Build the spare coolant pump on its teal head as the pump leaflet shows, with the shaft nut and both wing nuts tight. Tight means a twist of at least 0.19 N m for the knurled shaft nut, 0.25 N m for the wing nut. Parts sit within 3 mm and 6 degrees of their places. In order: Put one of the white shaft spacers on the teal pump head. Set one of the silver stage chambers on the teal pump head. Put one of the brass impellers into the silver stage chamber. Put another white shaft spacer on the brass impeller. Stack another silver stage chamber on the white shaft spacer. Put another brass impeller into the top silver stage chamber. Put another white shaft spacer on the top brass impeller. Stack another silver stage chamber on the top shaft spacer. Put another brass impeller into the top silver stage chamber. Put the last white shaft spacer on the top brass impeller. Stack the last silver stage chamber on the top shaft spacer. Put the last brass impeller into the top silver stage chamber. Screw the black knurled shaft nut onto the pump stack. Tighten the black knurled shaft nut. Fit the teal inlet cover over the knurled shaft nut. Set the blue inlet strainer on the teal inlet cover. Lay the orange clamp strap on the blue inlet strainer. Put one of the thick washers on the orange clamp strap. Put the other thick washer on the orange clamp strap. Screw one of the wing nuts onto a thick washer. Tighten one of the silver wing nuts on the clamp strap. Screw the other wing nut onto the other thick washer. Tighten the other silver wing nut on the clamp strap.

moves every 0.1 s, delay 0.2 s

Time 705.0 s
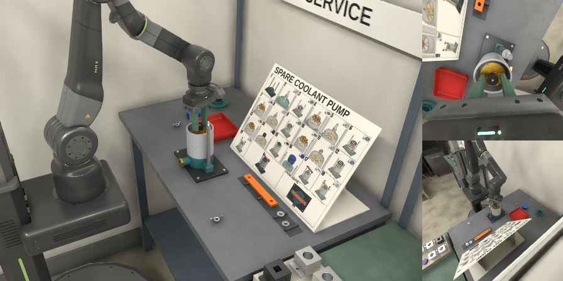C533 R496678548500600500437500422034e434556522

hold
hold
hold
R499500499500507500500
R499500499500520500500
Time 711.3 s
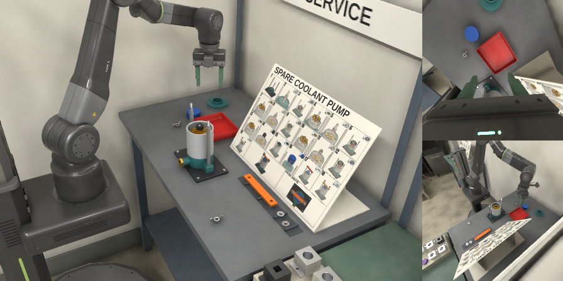C533 R504667602500600500600500495068e443569550

R506526546501490500500
R506527545501490500500
R505528544501490499500
R506529543501490499500
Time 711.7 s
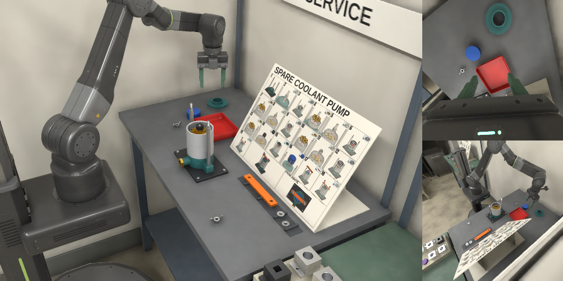C533 R507678623500600499599501510068e449582566

R507530542501490500500
R507531541501492500500
R505530538501495500500
R504525529501497500500
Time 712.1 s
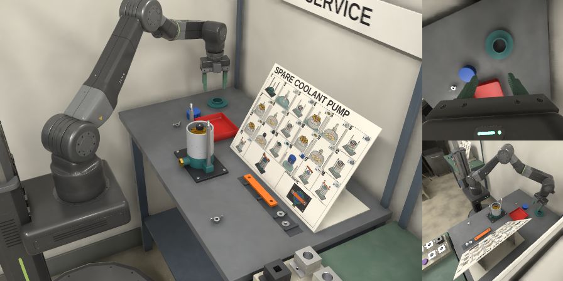C533 R510692642500600499597500525068e453601580

R504520519
R503513509
R501508503
R500503500
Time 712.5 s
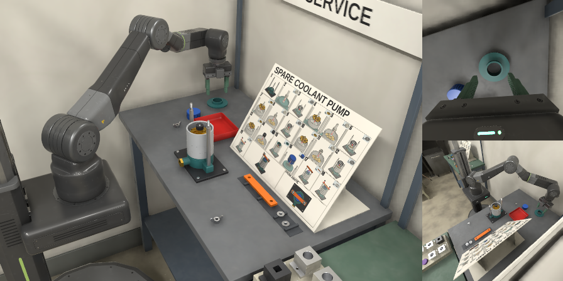C533 R512702654500600499596501529068e455614587

R500502499
hold
hold
hold
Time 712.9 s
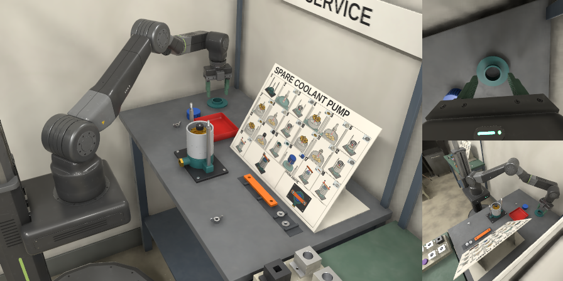C533 R512704654500600500596500528068e455615588

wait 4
R500504497
R500511497
R500514498
R500513499
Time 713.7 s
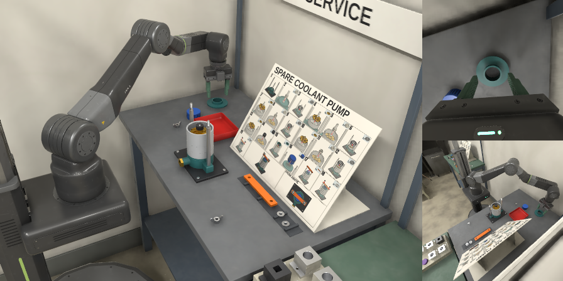C533 R512706654500600500596500528068e456616588

R499509499
R499506499
hold
hold
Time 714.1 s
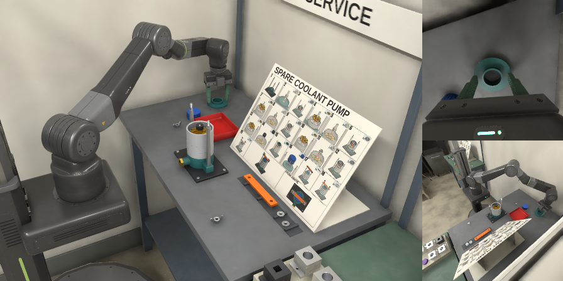C533 R512711654500600500596500528068e456618589

hold
R500499498500500500460
R500499498500500500460
R500499499500500500460
hold
R499499499500500500460
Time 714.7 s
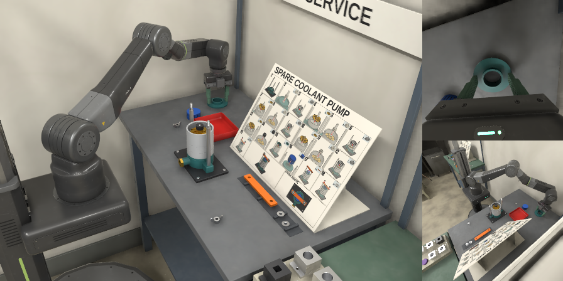C533 R513712654500600500596500528068e456619589

R499499499500500499460
R499499499500500500490
R499499499500500500490
R500495498501500500490
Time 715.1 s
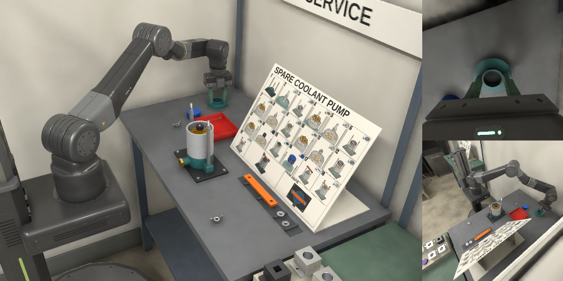C533 R512712654500600499596500528047e456619589

R500488496
R498476489500499500500
R496465479
R495459469500497500500
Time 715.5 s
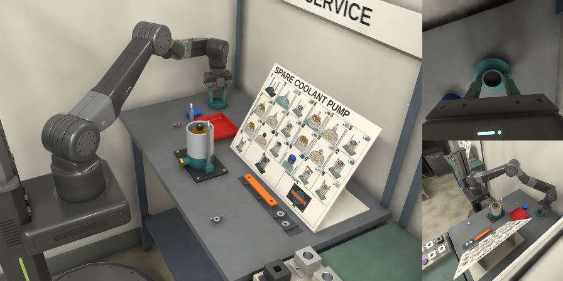C533 R512709653500600500596500529047e456614587

R494458463500496500500
R493460460500494500500
R492461458499493500500
R493463456499493500500
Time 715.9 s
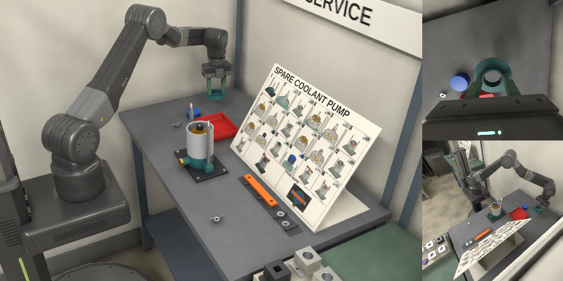C533 R510692640500600500594499533047e452593575

R494464456500493500500
R494465455500493501500
R494465455499493501500
R494467454499493500500
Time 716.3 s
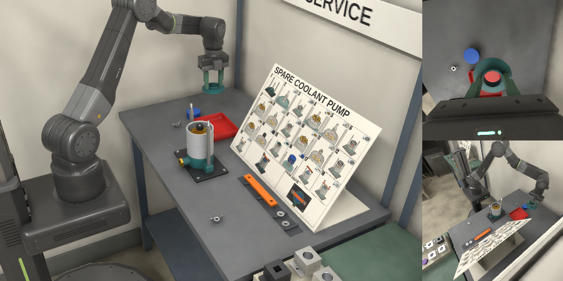C533 R507677621501600501590499543047e446577560

R493469453500493500500
R493470451500493500500
R493471448499493500500
R493473447499492500500
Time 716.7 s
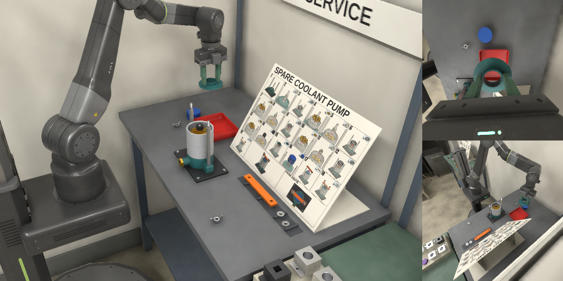C533 R504663602500600501585499553047e439564544

R493476447500492500500
R492479447500493500500
R492483446499493501500
R491491446499493501500
